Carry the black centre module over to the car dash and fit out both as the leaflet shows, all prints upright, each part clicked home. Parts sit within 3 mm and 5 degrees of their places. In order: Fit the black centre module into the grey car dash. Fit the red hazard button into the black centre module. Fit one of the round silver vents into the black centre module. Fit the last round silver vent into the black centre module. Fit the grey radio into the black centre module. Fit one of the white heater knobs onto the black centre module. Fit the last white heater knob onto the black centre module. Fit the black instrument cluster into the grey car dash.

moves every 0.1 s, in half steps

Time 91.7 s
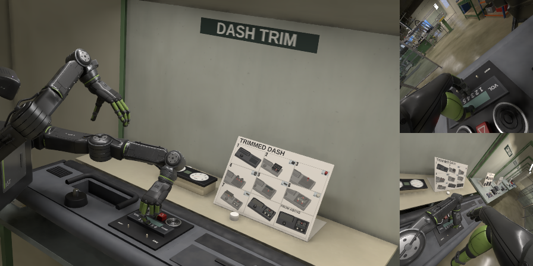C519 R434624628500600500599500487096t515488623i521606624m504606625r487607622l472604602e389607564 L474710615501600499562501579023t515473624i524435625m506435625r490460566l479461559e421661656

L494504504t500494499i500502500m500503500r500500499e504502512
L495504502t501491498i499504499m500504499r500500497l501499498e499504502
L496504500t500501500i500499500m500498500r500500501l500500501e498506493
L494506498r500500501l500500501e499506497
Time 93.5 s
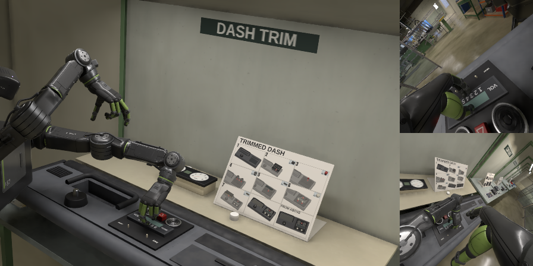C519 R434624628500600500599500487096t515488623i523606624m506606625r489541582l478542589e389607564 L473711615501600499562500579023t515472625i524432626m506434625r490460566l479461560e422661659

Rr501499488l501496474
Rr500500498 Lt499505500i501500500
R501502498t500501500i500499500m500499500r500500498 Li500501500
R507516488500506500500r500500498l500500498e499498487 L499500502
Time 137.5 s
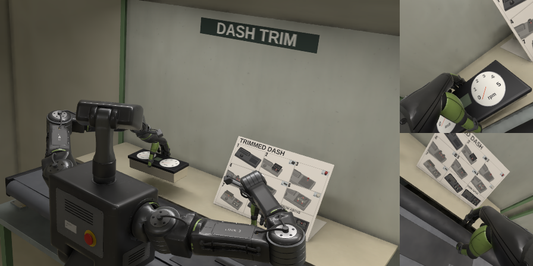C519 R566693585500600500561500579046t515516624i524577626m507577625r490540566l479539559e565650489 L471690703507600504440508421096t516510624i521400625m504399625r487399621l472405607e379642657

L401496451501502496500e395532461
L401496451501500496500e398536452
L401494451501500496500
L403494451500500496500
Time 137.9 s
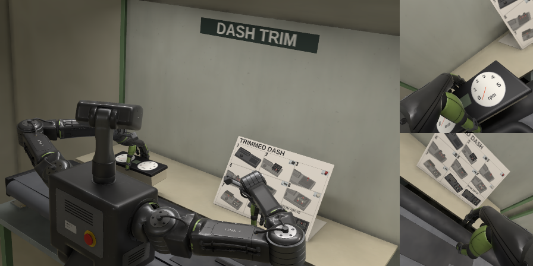C519 R566693585500600500561500579046t515516624i524577626m507577625r490540566l479539559e565650489 L449691692511599506440511421096t515511623i521400625m504399625r487399621l472405607e356651646

L405494450
L406498448501502498500
L404498449501502496500
L407502453501500496500
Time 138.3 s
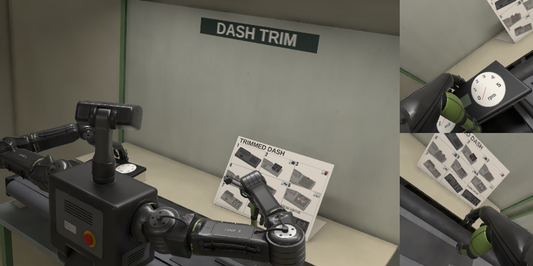C519 R566693585500600500561500579046t515516624i524577626m507577625r490540566l479539559e565650489 L429691681514599506440514421096t514511623i521400625m504399625r487399621l472405607e340666629

L423518461501500498500
L446536474e475552435
L473538488
L492530497500500500500
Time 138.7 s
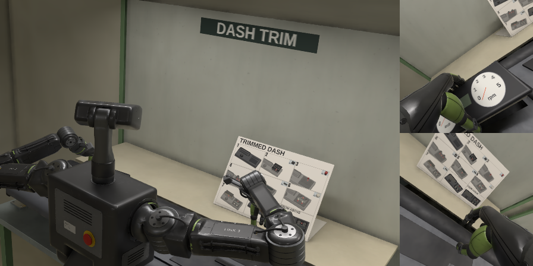C519 R566693585500600500561500579046t515516624i524577626m507577625r490540566l479539559e565650489 L417697675516599507440515421096t514511623i521400625m504400625r487400621l472405607e333677615

L503516499
hold
L501494498
hold
hold
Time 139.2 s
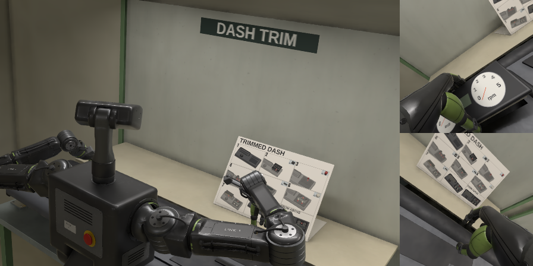C519 R566693585500600500561500579046t515516624i524577626m507577625r490540566l479539559e565650489 L417700676515599507440515421096t514511623i521400625m504400625r487400621l472405607e333677614

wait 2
L503494499
hold
L503496499
hold
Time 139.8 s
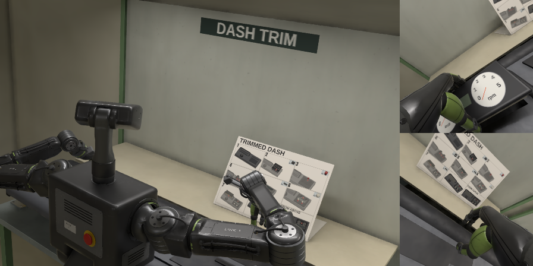C519 R566693585500600500561500579046t515516624i524577626m507577625r490540566l479539559e565650489 L417700676515599507440515421096t514511623i521400625m504400625r487400621l472405607e333677614

hold
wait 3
L501500498501500503500t499461503i500521502r501508501
L503508497
L503512497
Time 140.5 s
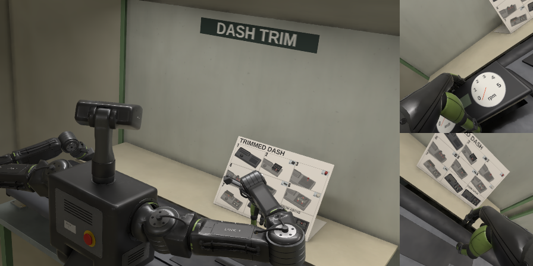C519 R566693585500600500561500579046t515516624i524577626m507577625r490540566l479539559e565650489 L417702675514599507440514421096t514511623i521400625m504400625r488400621l472405607e333677614

L500510496
L496504494499502502500
L496500492
L499500497495500502500
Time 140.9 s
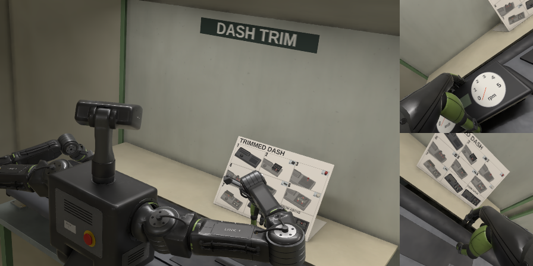C519 R566693585500600500561500579046t515516624i524577626m507577625r490540566l479539559e565650489 L417704675514599506439513422096t514511623i521400625m504400625r488400621l472405607e332677613

L504502501491498507500
L506504507490500509500
L504504508491500507500
L499500508494500504500t501461503
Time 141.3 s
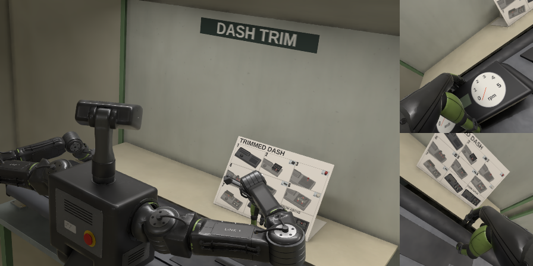C519 R566693585500600500561500579046t515516624i524577626m507577625r490540566l479539559e565650489 L417706676508600499439504421096t514511623i521400625m504400625r488400621l472405607e334674618

L495498507497500503500
L497500503500500504500
L503504499502500507500
L505508498502500507500
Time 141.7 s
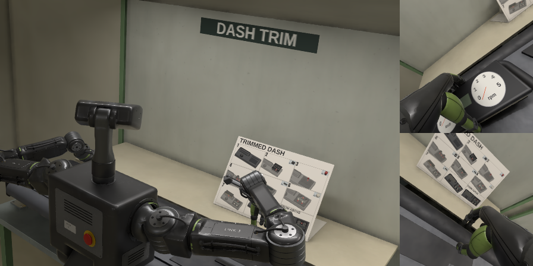C519 R566693585500600500561500579046t515516624i524577626m507577625r490540566l479539559e565650489 L417708677504600499439501421096t515511623i521400625m504400625r488400621l472405607e335672620

L506508496504500508500
L506508496504500508500
L507506494502500505500
L506500496
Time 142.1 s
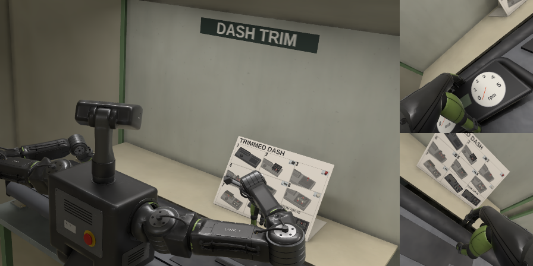C519 R566693585500600500561500579046t515516624i524577626m507577625r490540566l479539559e565650489 L418710676500600500439500421096t515511623i521400625m504400625r488400621l472405607e335671622

L503496497502500501500
hold
hold
L501504498
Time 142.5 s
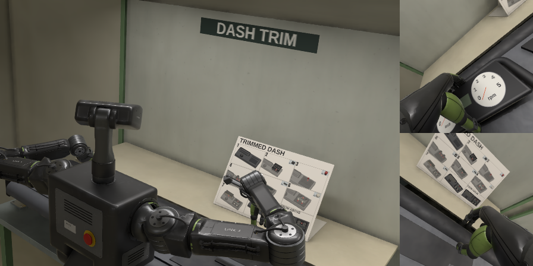C519 R566693585500600500561500579046t515516624i524577626m507577625r490540566l479539559e565650489 L418711676500600501439501421096t515511623i521400625m504400625r488400621l472405607e335670622

L501510498499500502500
L501510496
L501508498t500471504i500516502m500509500r500506501
L500504496t500491502i500505501m500503500r500502500
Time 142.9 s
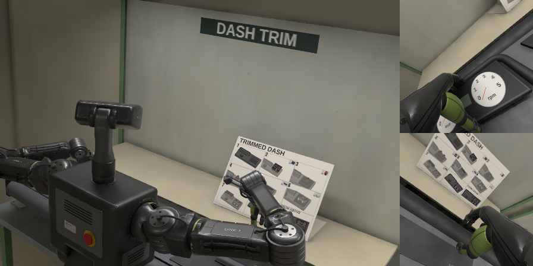C519 R566693585500600500561500579046t515516624i524577626m507577625r490540566l479539559e565650489 L418714676499600500439500421096t515511623i521400625m504399625r487399621l472405607e335670622

Lt500501499i500499500m500499500r500499500l500499500
L498494495t500503498i500498500m500497500r500497500l500497499e498510495
L498492493t500500499i500500501m500499500r500499500l500499499
L498490495t500500501i500498500m500498500r500498500l500498499
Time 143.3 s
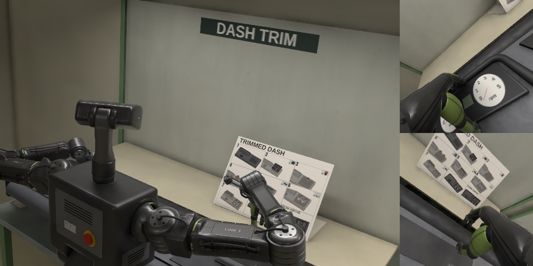C519 R566693585500600500561500579046t515516624i524577626m507577625r490540566l479539559e565650489 L418713675499600501439500421096t515512622i521397625m504397625r487397621l472404606e335672621

L498486499t500497502i500507501m500506500r500507500l500504502
L496486505498500499500t500492502i500514500m500512500r500513500l500508503
L495490509t500490501m500512500r500513500l500507503
L495496507t500486501i500509500m500512500r500506500l500504501
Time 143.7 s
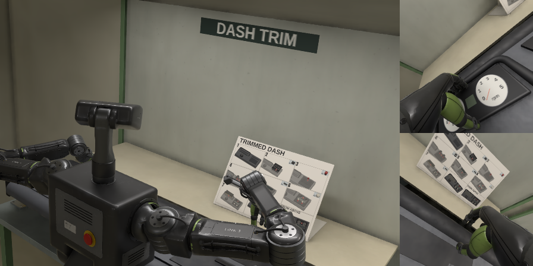C519 R566693585500600500561500579046t515516624i524577626m507577625r490540566l479539559e565650489 L417711676500600500439500421078t515503624i521411625m504409625r487410621l472411609e335671621

Lt500488500m500505500r500505500
L498502499t500497500i500501500m500501500
L498506499t500492501i500506500m500502500
L500508500t500497500i500501500
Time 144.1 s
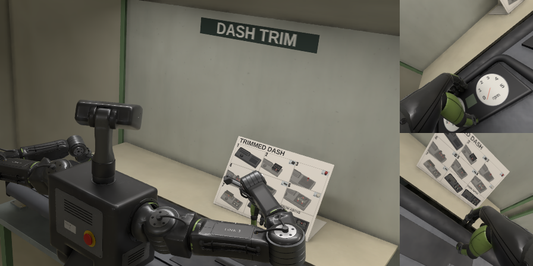C519 R566693585500600500561500579046t515516624i524577626m507577625r490540566l479539559e565650489 L416712677500600500439500421063t515493625i521416626m504413625r487414621l472412609e335672621

L500506500t501489500i500504500m500503500
L501506498t500501499i500498500m500501500
L501506498t500502500
L501508498t500504500
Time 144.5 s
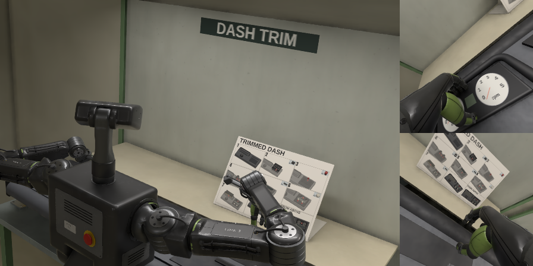C519 R566693584500600500561500579046t515516624i524577626m507577625r490540566l479539559e565650489 L416713677500600501439500421059t515490625i521417625m504415625r487414621l472412609e335671621

Lt500502500i500497500m500499500
Lt500502500
Lt500503500
Li501497500
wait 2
L499502497
L499492497t501504500i500497500m500498501
L491474497
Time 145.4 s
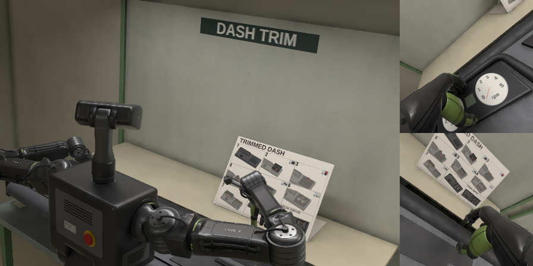C519 R566693584500600500561500579046t515516624i524577626m507577625r490540566l479539559e565650489 L416713677500600500439500421064t515493625i521414625m504414625r487414621l472412609e335671621

L481454493t500501500m500499500r500499500l500499500
L470436489i500501500e495518483
L464422489i499500500m500499500r500498500l500498500e495518485
L462414488i500499500m500499500e501510496
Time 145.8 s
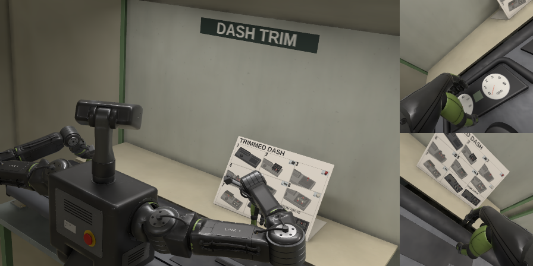C519 R566693585500600500561500579046t515516624i524577626m507577625r490540566l479539559e565650489 L410700675500600500439500421066t515494625i521413625m504413626r487413621l472410609e334674617

L462414488t500501500m500498500r500498500l501499500e503504503
L462416488e504500508
L464422489t500501500i500499500l500499499
L473436492r500499500
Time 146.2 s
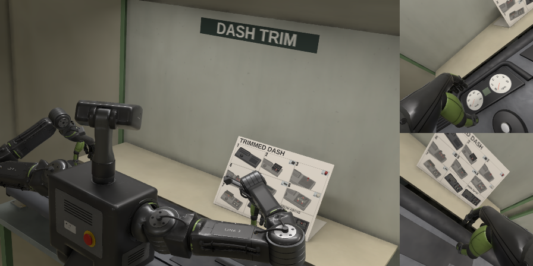C519 R566693585500600500561500579046t515516624i524577626m507577625r490540566l479539559e565650489 L402682672500600500439500421069t515495625i521411625m504411626r487411621l473410609e334675618

L483456494l500499500
L492478497l500501501
L498492499
Ll500499500
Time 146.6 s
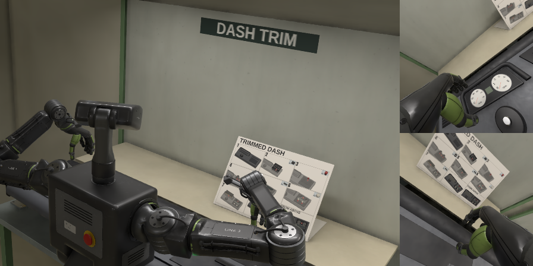C519 R566693585500600500561500579046t515516624i524577626m507577625r490540566l479539559e565650489 L399676671500600500439500421069t515495625i521411625m504411626r487410621l472409609e335674620

Ll500499499
hold
hold
hold
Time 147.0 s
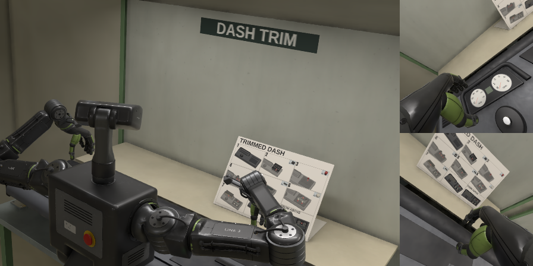C519 R566693585500600500561500579046t515516624i524577626m507577625r490540566l479539559e565650489 L399676671500600500439500421069t515495625i521411625m504411626r487410621l473412610e335674620

hold
hold
hold
hold
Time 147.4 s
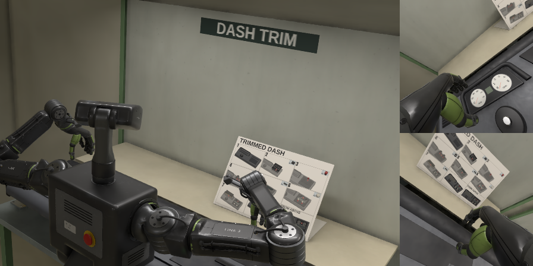C519 R566693585500600500561500579046t515516624i524577626m507577625r490540566l479539559e565650489 L399676671500600500439500421069t515495625i521411625m504411626r487410621l473412610e335674620

hold
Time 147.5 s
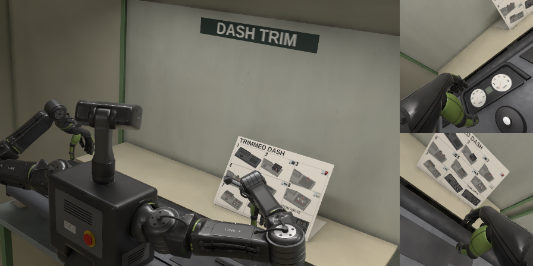C519 R566693585500600500561500579046t515516624i524577626m507577625r490540566l479539559e565650489 L399676671500600500439500421069t515495625i521411625m504411626r487410621l473412610e335674620

L501498498
done
